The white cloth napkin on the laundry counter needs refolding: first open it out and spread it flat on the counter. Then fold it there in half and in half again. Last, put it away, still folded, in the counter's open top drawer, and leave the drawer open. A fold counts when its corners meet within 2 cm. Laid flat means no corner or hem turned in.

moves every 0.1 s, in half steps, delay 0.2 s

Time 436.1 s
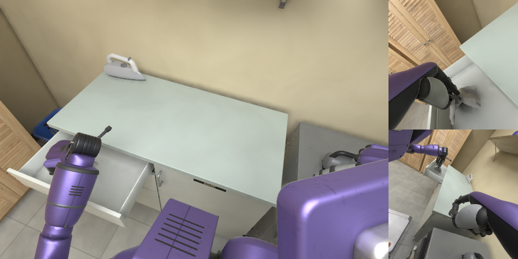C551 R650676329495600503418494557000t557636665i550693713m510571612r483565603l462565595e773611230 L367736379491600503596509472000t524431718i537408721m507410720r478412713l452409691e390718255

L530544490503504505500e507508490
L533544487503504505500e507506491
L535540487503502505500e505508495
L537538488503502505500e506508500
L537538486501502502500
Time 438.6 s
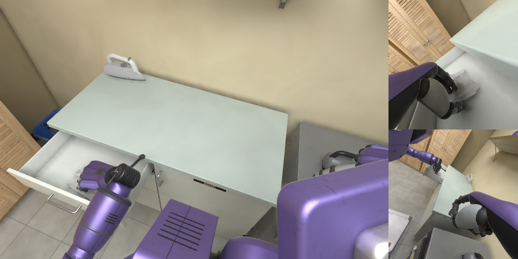C551 R650676329495600503418494557000t557636665i550693713m510571612r483565603l462565595e773611230 L394762370480598507592521467048t527455717i537381719m507380719r478380713l452377691e398726239

L505500495501500498500
L505500495
L505500495
L507500496499500498500
L514500494497500495500e496504534
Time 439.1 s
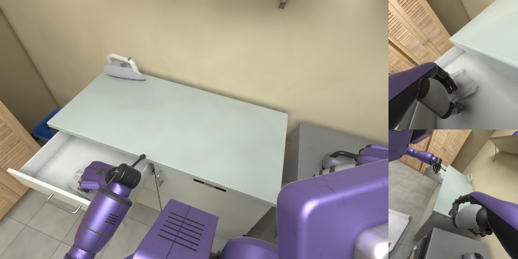C551 R650676329495600503418494557000t557636665i550693713m510571612r483565603l462565595e773611230 L396762369481598507592520467050t526456718i537380719m507380719r478379712l452376691e399727239

L521498491498500493500e498506535
L524494490496500491500e502508536
L522488490496500491500t500499500e502508538
L510466495496500491500e495502546
L497448497498500493500e488498555
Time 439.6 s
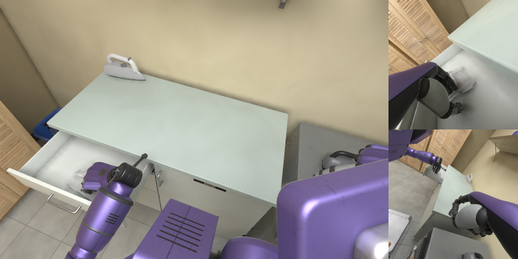C551 R650676329495600503418494557000t557636665i550693713m510571612r483565603l462565595e773611230 L401761367487599505593514467051t526457718i537380719m507380719r478379712l452376691e400728240

L487436501498500493500e483492560
L481438501495500495500e456462558
L474436503497502495500e429420551
L459430507497502495500e427412544
L445424509497502495500e443428546
